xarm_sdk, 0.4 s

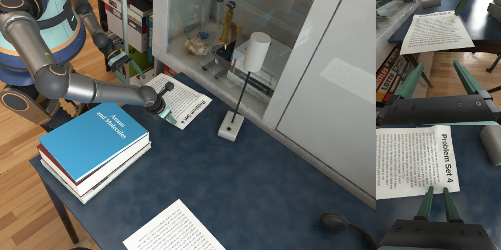R 537 -288 763, 39 36 -85, 68 -73 1, 25. L 383 -51 732, 69 -50 -52, -59 -81 -1, 80. Camera 494 -1076 1647, 9 65 -75, 99 -2 11
right.set_servo_cartesian([536.5, -287.7, 762.7, 179.4, -32.0, 43.2])
right.set_gripper_position(266)
left.set_servo_cartesian([383.5, -50.6, 731.7, -179.2, -58.7, -36.9])
left.set_gripper_position(850)

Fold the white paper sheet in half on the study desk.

right.set_servo_cartesian([540.0, -282.3, 770.4, 179.4, -32.1, 43.3])
left.set_servo_cartesian([383.4, -50.5, 731.7, -179.2, -58.7, -36.9])
